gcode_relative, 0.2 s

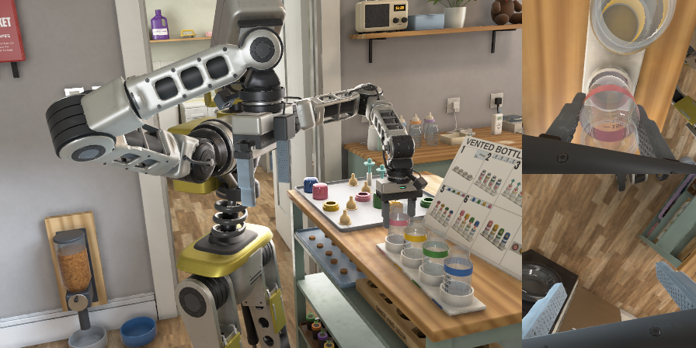R 304 -353 367, 0 0 -100, 0 100 0, 110. L 375 237 87, 0 0 -100, -81 -59 0, 57. Base. Camera 647 -977 598, -47 83 -28, 88 48 -6

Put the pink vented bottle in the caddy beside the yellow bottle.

T2 G91 G1 X0.5 Y0.6 Z-6.2 A0.0 B0.0 C0.0 S46.7
